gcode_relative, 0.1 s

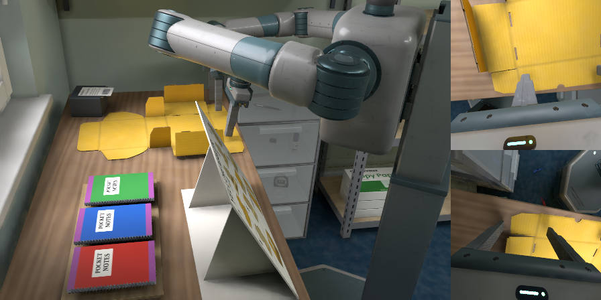R 617 -310 810, -5 6 -100, -62 78 8, 112. L 468 -121 807, 13 10 -99, 62 -79 0, 0. Base. Camera -84 1063 1492, 37 -78 -50, -90 -44 3

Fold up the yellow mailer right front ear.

G4 P0
